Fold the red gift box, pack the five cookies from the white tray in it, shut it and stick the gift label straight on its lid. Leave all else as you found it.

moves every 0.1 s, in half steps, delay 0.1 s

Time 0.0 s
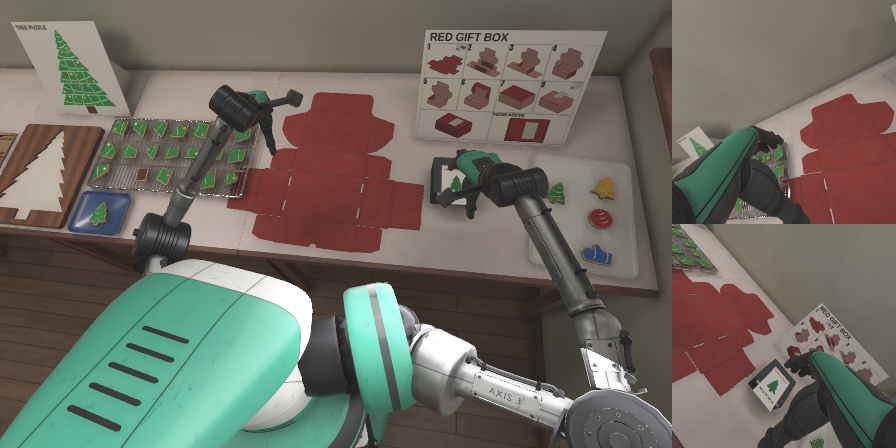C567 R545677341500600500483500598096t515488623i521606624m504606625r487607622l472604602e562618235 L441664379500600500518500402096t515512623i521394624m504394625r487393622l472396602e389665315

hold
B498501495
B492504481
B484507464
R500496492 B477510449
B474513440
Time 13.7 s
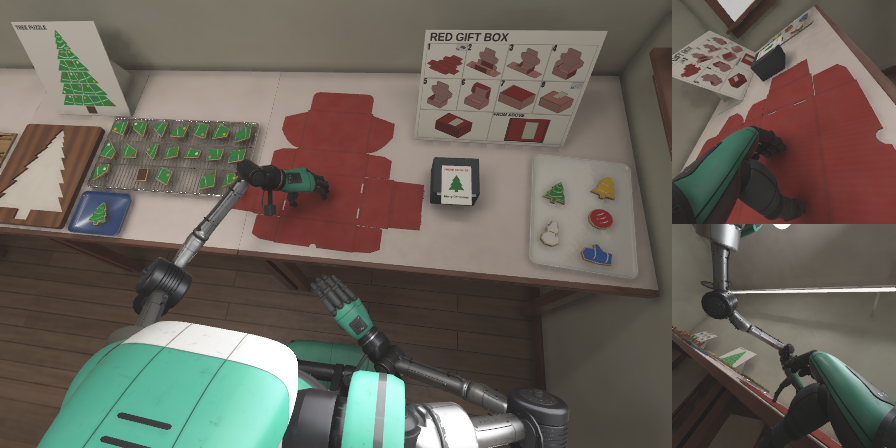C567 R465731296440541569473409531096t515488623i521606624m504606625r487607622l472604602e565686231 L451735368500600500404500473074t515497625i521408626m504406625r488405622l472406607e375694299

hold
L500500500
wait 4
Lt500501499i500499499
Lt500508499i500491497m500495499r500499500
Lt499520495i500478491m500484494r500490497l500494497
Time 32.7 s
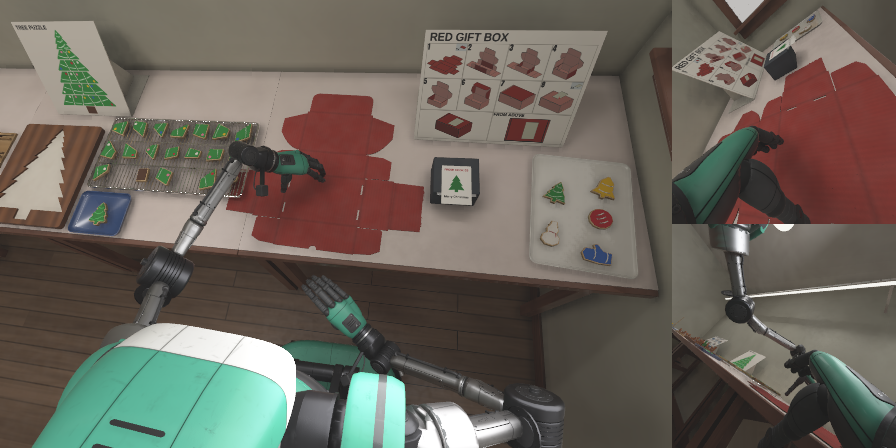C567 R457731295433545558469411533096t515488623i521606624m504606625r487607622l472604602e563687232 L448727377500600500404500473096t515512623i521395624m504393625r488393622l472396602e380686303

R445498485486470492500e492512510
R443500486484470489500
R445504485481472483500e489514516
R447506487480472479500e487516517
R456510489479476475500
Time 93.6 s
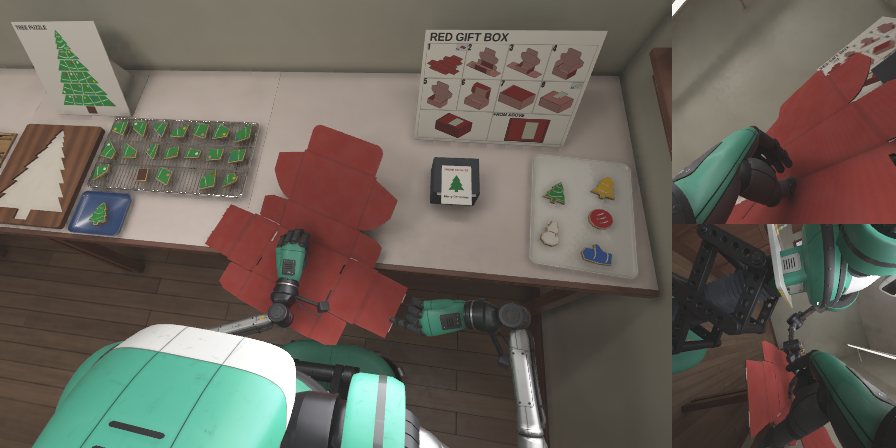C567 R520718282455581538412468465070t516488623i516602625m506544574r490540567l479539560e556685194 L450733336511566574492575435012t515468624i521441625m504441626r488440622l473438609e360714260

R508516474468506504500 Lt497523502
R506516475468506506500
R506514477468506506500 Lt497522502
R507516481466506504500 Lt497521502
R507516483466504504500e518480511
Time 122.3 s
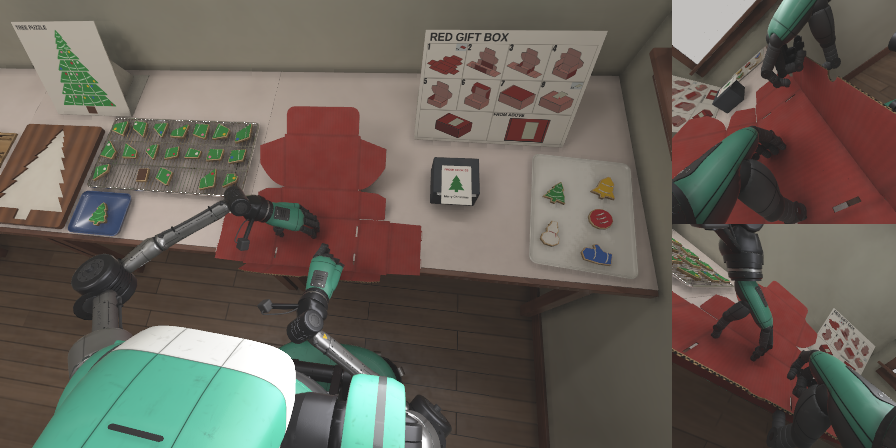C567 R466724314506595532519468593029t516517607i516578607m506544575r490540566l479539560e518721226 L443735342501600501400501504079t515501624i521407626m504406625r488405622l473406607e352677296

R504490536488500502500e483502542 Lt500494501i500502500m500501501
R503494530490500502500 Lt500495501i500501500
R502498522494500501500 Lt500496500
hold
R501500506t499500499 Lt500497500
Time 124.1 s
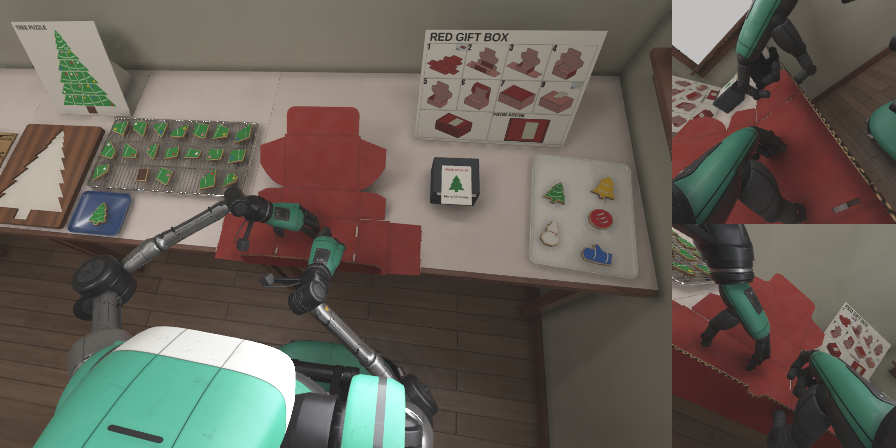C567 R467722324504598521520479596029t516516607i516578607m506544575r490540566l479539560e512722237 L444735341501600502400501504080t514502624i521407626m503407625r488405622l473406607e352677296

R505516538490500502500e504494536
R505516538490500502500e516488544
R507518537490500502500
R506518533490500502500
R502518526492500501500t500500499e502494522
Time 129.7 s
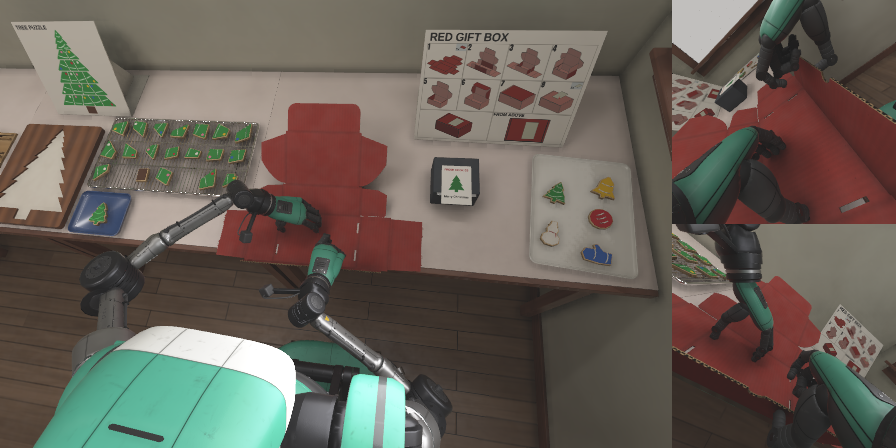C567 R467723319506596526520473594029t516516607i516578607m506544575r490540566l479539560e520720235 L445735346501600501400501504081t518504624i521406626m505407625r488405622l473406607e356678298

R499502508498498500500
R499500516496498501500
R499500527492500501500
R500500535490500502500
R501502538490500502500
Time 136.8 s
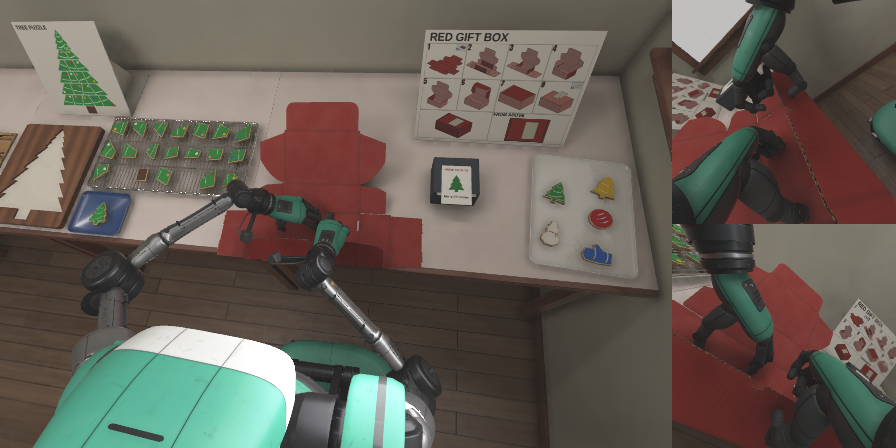C567 R469725332504598518518481596029t518517607i516578607m506544575r490540566l479539560e517719244 L445735346501600501400501504081t518503624i521406626m504407625r488405622l473406607e356678298

R498502476508500499500
R498504476508500499500t499500500
R498504474508500497500e519500478
R498504474508500497500
R496506476508500499500
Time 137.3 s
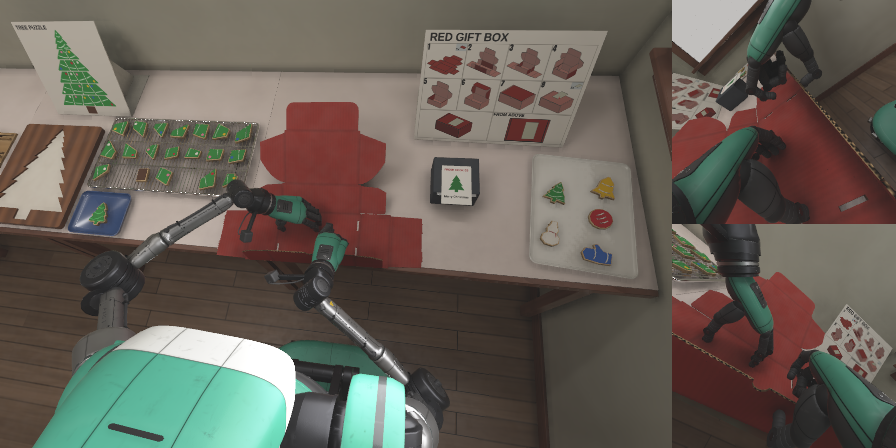C567 R468725325506596526518473595029t516517607i516578607m506544575r490540566l479539560e521720237 L445735346501600501400501504081t518503624i521406626m504407625r488405622l473406607e356678298

R496510478508500499500
R499510484506500499500
R500508490504500499500
R500506498
hold
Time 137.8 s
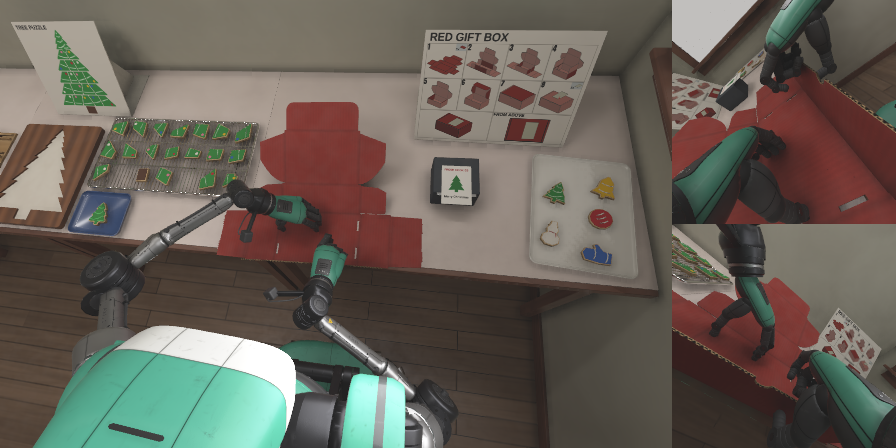C567 R468726320507594532517467593029t516517607i516578607m506544575r490540566l479539560e523720232 L445735346501600501400501504081t518503624i521406626m504407625r488405622l473406607e356678298

hold
hold
R502486498t499495506i498505507 L494500501
R501466494t499490512i498510515 L490478502498500502500
R502442489t499487515i499515516 L484466503498494502500
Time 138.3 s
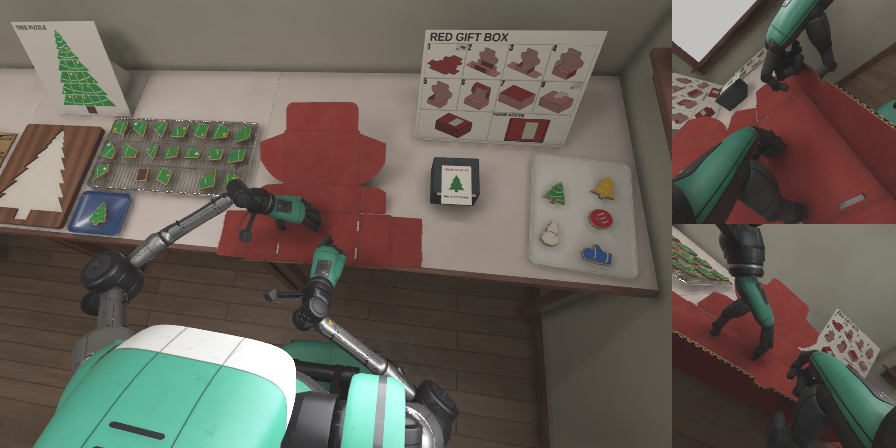C567 R468723319507595532518467593037t515512613i515584616m506544575r490540566l479539560e523720233 L444733347500600500400500504079t515500624i521406626m504406626r488405622l473406607e355677298

R504430485500500502500t501483511i501516510 L478468500500488500500t500501500m500499500
R506436489499502506500t501484505i501511503 L471480497500482500500t500501500
R510450496498504513500t501487501i500510499e489500518 L465488496500478500500
R522462508498508521500t499493499i500506498 L461494499498476500500
R534472520497510529500t499496499 L459496499498476500500
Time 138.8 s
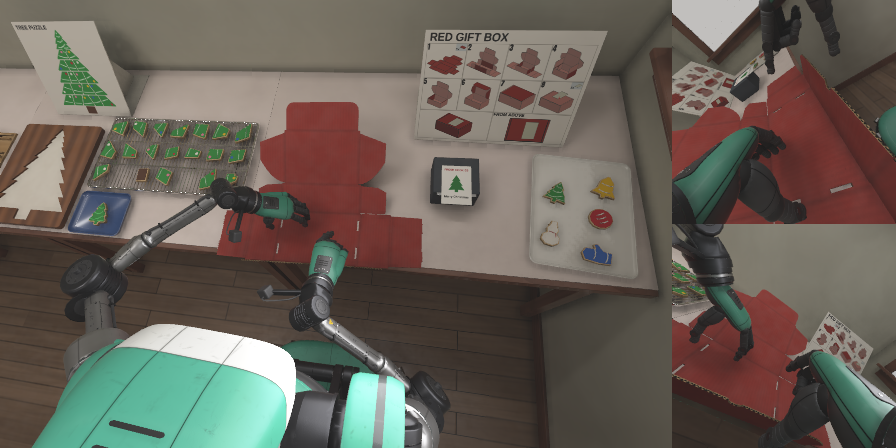C567 R470708318499595531523470592070t516489624i515604624m506544575r490540566l479539560e519720237 L436728346500600500401500487080t515501624i521406626m504405626r488405622l473406607e347673294

R544476529497510531500 L457496497500476500500
R553478533497510531500 L456496493500474500500
R561480536499510531500 L456498493498474500500
R563484538499510531500 L456500493498476500500
R560490540497510531500 L457500495500476502500e469480471
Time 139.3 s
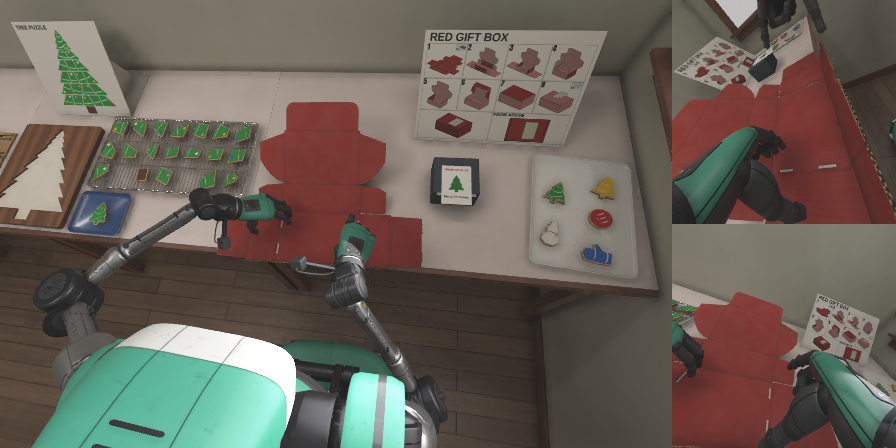C567 R483702327474592530539481590072t515488623i515605623m506544575r490540566l479539560e519721235 L424727345500600499407500464080t515501624i521406626m504405626r488405622l473406607e337670286

R556494541497510531500 L457500497500476502500
R554498541499512531500 L457502499500476500500
R552500542499512531500 L457504499498474500500
R554502543497512531500e505498515 L455502498498474500500
R557504545497510531500e527490518 L455502500500476500500
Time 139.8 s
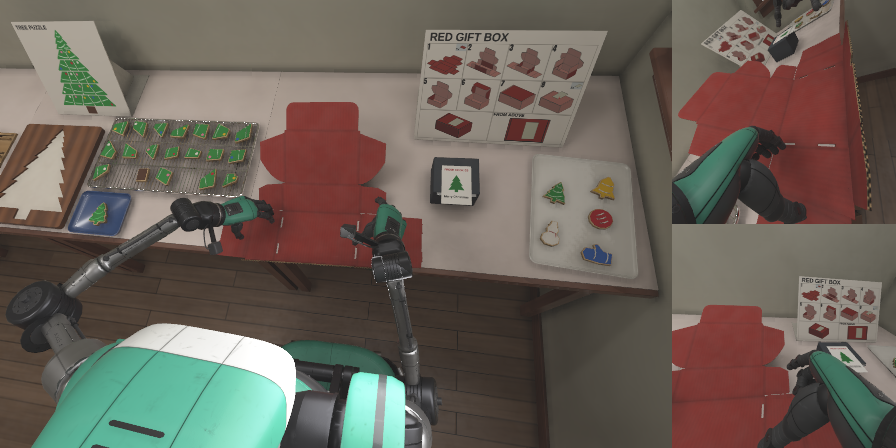C567 R497701338451582531550497586072t515488623i515605623m506544575r490540566l479539560e517720238 L413727345500600499417499444080t515501624i521406626m504405626r488405622l473406607e330666278

R560504551499510531500 L455504500500476500500
R558502553499512531500 L457504499500476500500
R550502554497512531500 L458506501498474500500
R540502554497510531500e500490536 L460508501498476502500
R528504554497510531500e507488531 L462512503500478502500
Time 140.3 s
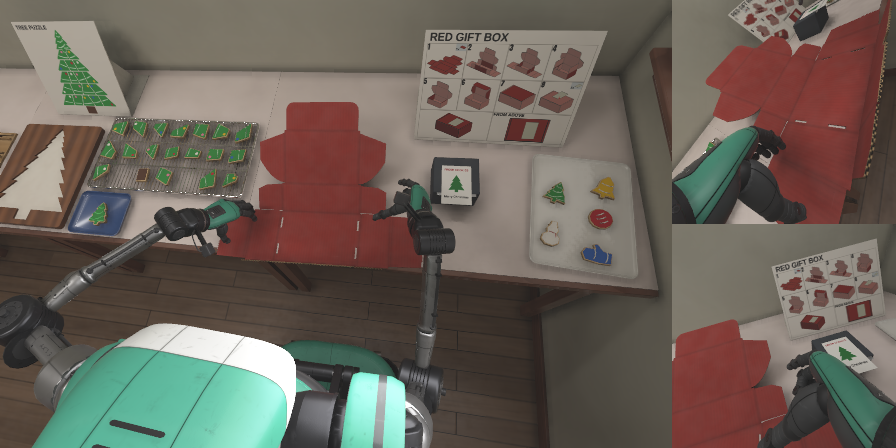C567 R510702352433565535556514581072t515488623i515605623m506544575r490540566l479539560e519718247 L401729345500600499432499426080t515501624i521406626m504405626r488405622l473406607e325663271

R516504554499512531500e511488529 L466516502500480500500
R500504557499510527500 L474522501
R485506564498508525500e498486537 L482524499
R476512571498508523500e502482536 L490514502
R474520574499508520500e506480535
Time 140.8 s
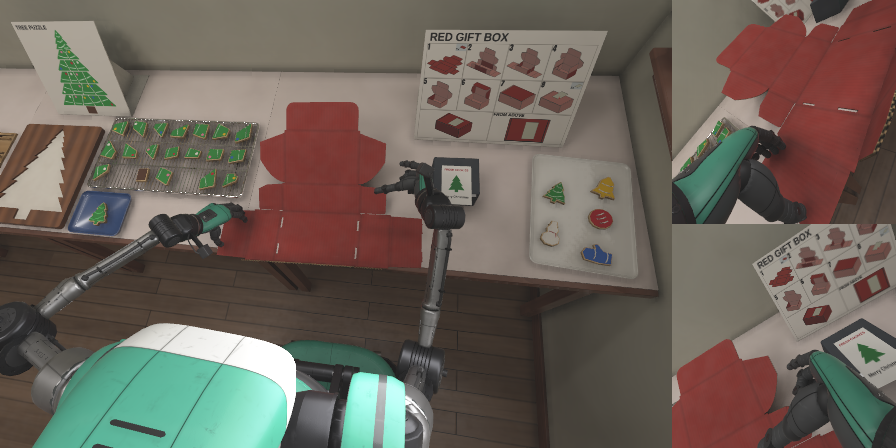C567 R509703369421548540557531576072t515488623i515605623m506544575r490540566l479539560e521714256 L395734345500600499439499421080t515501624i521406626m504405626r488405622l473406607e324662268

R478528569499508516500e504482532 L502500500
R482536560498506514500
R485550551499504508500e492490522 L500500500
R481558542e502490514
R478540524
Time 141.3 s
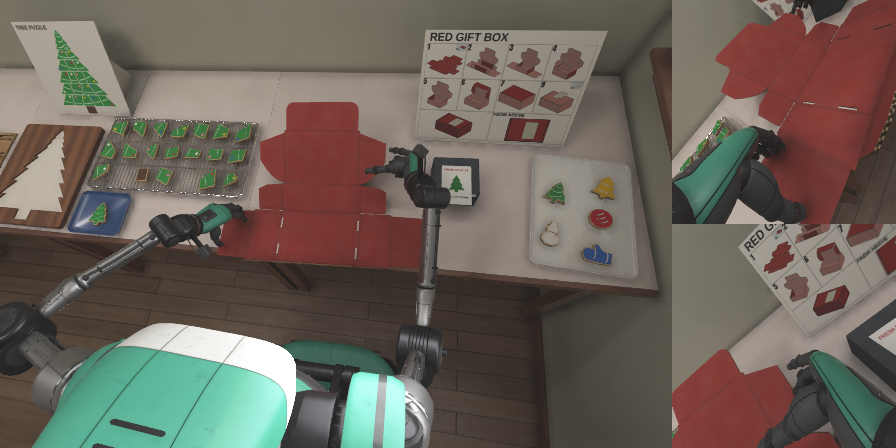C567 R504713385418539542556537574072t515488623i515605623m506544575r490540566l479539560e521710264 L395734346500600499439499421080t515501624i521406626m504405626r488405622l473406607e324663268

R477516508
R484502501
R492500499
hold
hold
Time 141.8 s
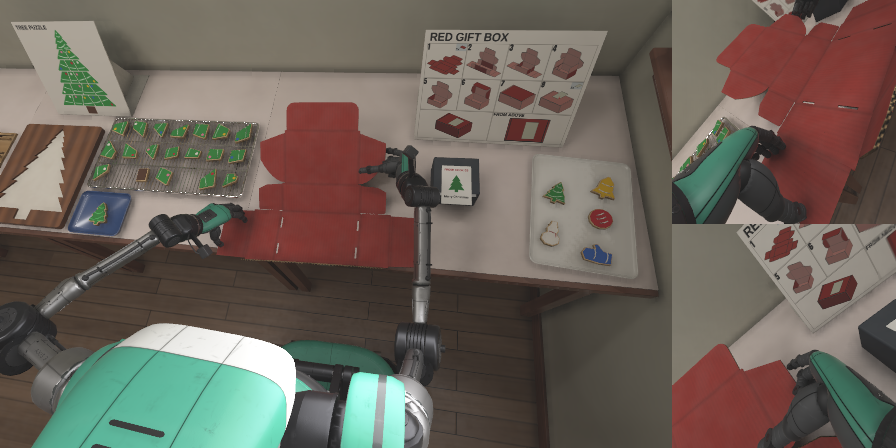C567 R500715386418539543556537574072t515488623i515605623m506544575r490540566l479539560e519710264 L395734346500600499439499421080t515501624i521406626m504405626r488405622l473406607e324663268

hold
hold
R500500498 L500498498
R501498496
R501498496
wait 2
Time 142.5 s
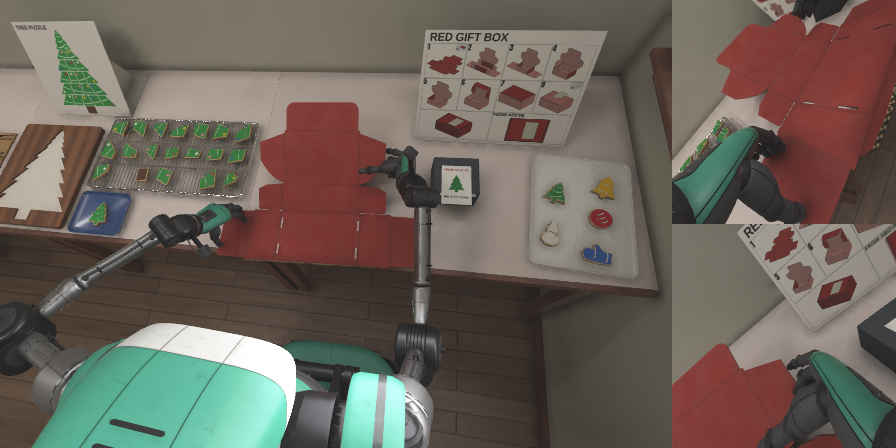C567 R500715385419539543556537574072t515488623i515605623m506544575r490540566l479539560e520710264 L395734345500600499439499421080t515501624i521406626m504405626r488405622l473406607e324662268

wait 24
L502500500
L505506503
L505512507
L505518507
L505522505
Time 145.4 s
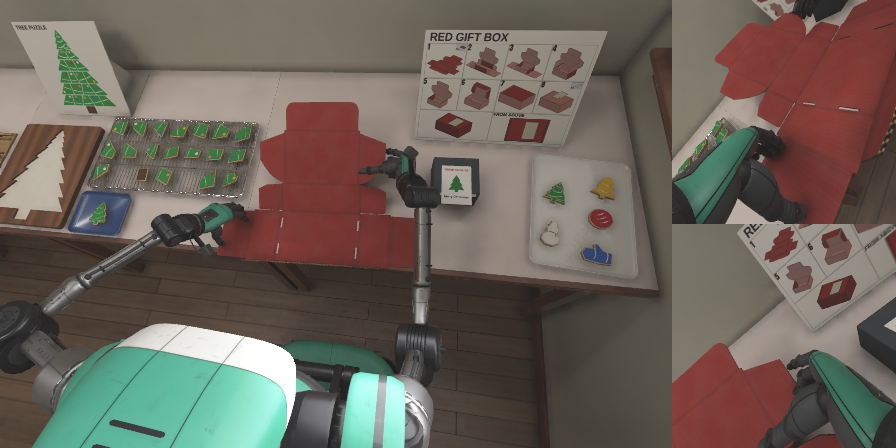C567 R500715385419539543556537574072t515488623i515605623m506544575r490540566l479539560e520710264 L396735347500600500439500421078t515501624i521406626m504409625r488405622l473406607e325664269

L502526502
L500528500m500493501
L498532498t501498500i500498499m500492501
Lm500490501
L497534496t501496501m500489501
Li500497500m500488501
Li500497500
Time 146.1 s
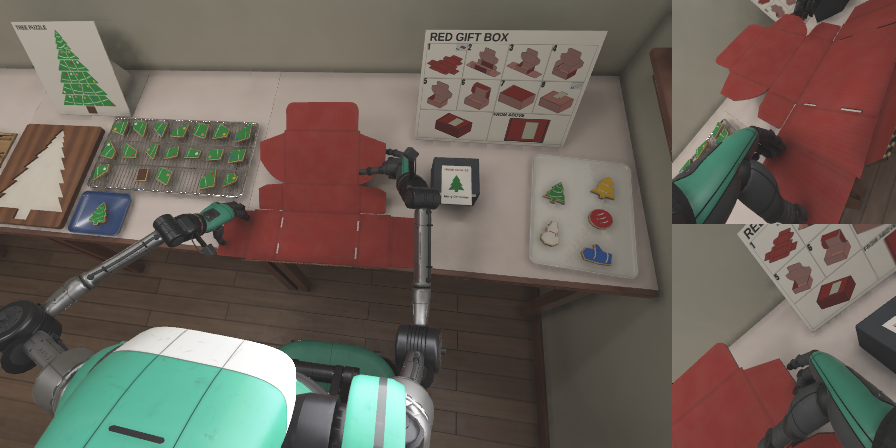C567 R500715385419539543556537574072t515488623i515605623m506544575r490540566l479539560e519710264 L397735347500600501439501421079t514503624i521406625m504410624r488405622l473406607e325664270

Lt501495501i500497500m501486502
Lm501485502
L498534498m501485502
Lt501494501i500501500m500484501
Lm500483501
Lt501493501m500482501
Lm500481501
Lt502493501
Lm500480501
Lt502493501m499480501
Lt502492501m499480501
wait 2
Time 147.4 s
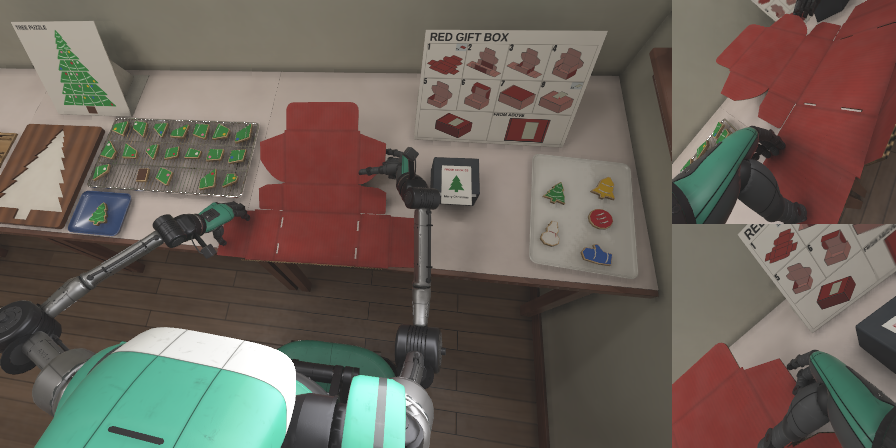C567 R500715385419539543556537574072t515488623i515605623m506544575r490540566l479539560e520710264 L397735347500600501439501421080t515502624i521405625m504408625r488405622l473406607e325664270

Lm499481500
Lt502492501m499481500
hold
Lt502491501
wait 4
Lt502490502
Lm499485500
hold
Lm499488500
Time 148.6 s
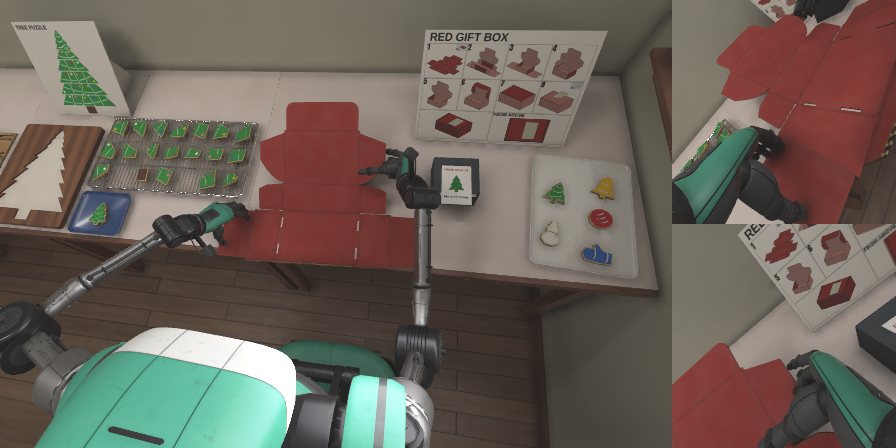C567 R501714385419539543556537574072t515488623i515605623m506544575r490540566l479539560e520710264 L397735347500600501439501421083t515502625i521405625m504401625r488405622l473406607e325664270

Lm499490500
Lt503489500m499491500
Lm500492500
Lm500493500
Lm500494501
Lm500495501
Lt503488501m500496502
R497502507 Lm500497502
R491498508 Lm499498502
R485492507500498500500 Lt502487501m499499502
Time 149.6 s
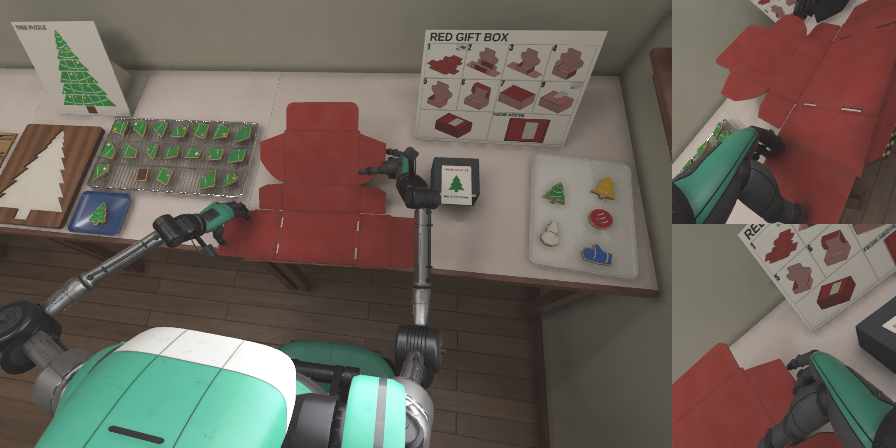C567 R500714385419539543556537574072t515488623i515605623m506544575r490540566l479539560e519710264 L397735347501600501439501421084t515503624i521405625m504401625r488405622l473406607e325664270

R482484499504496501500 Lt502486501m499500502
R484478493507492505500 Lt503486502m500501502
R489476486509490507500 Lm500501502
R495474481511486506500m500500499 Lt503485502m500502502
R498476478511486506500
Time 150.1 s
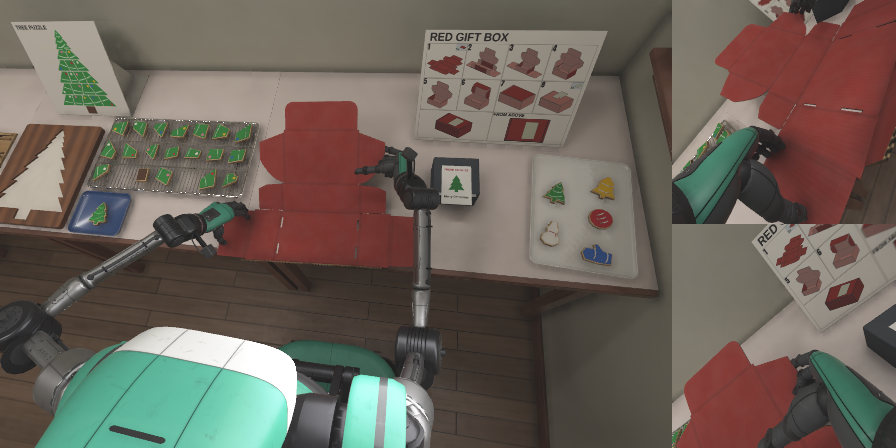C567 R497709382416535541552534578073t515488623i515607623m506544575r490540566l479539560e520711263 L397735347501600501439501421083t515502624i521405625m504402625r488405622l473406607e325664270

R500476476511486506500i500498501 Lm500503502
R502478475513486506500 Lt502484501
R503480473513486506500i500497501 Lm500504502
R503480471511484506500
R505482469511484504500 Lt502483501m501505502
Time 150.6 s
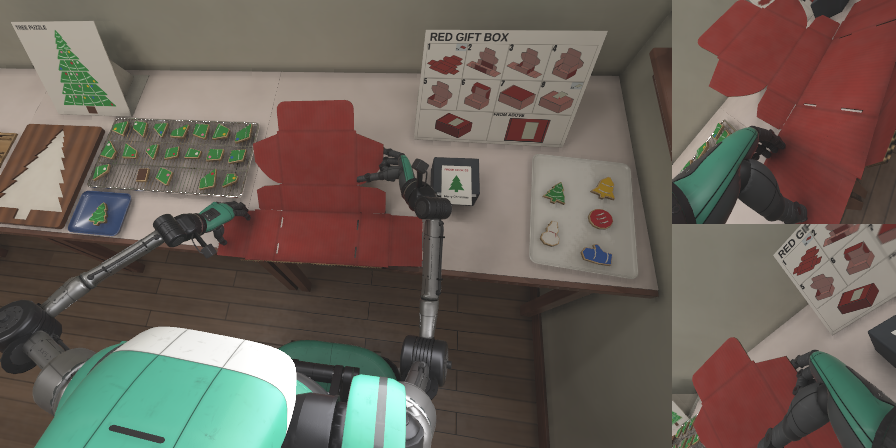C567 R497701374410526534540527588072t515488623i515606624m506544574r490540566l479539560e522713257 L397735347501600501439501421083t515502624i521405625m504402625r488405622l473406607e325664270

R507486468511484502500i501498500 Lm501506502
R507488468511486502500 Lm501507502
R505488469511486502500i501497501
R502488467511486502500i500497501 Lm500508501
R502490467511488502500i500495502
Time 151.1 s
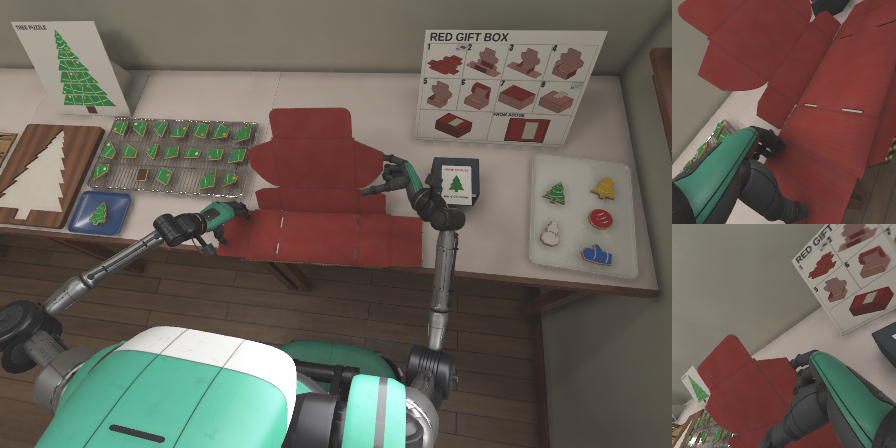C567 R499696363405521523526517595071t515488623i516602624m506544574r490540566l479539560e526714250 L397735348501600501439501421081t515501624i521405625m504403625r488405622l473406607e325664270

R500492465512490500500i500495502 Lm500508501
R498494466512492500500i500495501 Lm501509501
R498494464510492498500i500496501
R500498464510494498500
R500502464512494500500 Lm501510502
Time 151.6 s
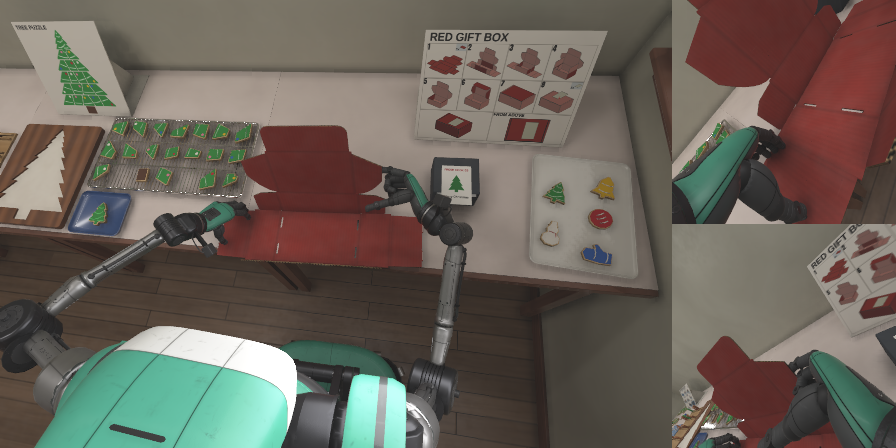C567 R499694353403519518519508598068t515488623i516596626m506544574r490540566l479539560e526716244 L397735348500600501439501421081t516501624i521405625m504403625r488405622l473406607e325664270

R496504464512494500500i500499500 Lm500511502
R496506464512494498500
R497506462512494498500i500501500 Lt501485500
R497508462512494498500 Lm501511501
R498510464512496498500 Lm501512501
